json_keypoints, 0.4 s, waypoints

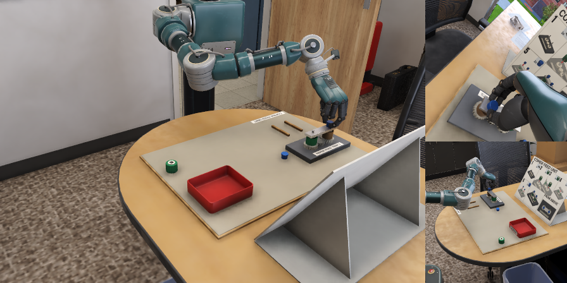R 586 205 90, 0 0 -100, 96 27 0, 14, tips 15 32 124, 23 61 125, 6 60 125, -10 40 63, -21 39 57. Base. Camera 1387 -448 566, -82 29 -49, 32 95 1
{"arm": {"points": [585.8, 204.9, 210.3, 569.6, 200.1, 90.3, 601.9, 209.3, 90.2], "thumb": [15.2, 32.0, 123.8], "index": [23.5, 60.9, 125.0], "middle": [5.8, 60.2, 125.1], "ring": [-10.0, 39.9, 63.3], "little": [-20.9, 39.2, 57.0]}, "base": [0.0, 0.0, 0.000]}

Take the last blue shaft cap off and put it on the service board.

{"arm": {"points": [585.7, 204.7, 214.7, 575.8, 201.8, 94.8, 595.1, 207.2, 94.7], "thumb": [16.1, 46.0, 119.9], "index": [22.8, 55.1, 123.4], "middle": [5.6, 52.9, 122.2], "ring": [-9.9, 40.1, 58.6], "little": [-20.9, 39.5, 54.3]}, "base": [0.0, -0.1, 0.000]}
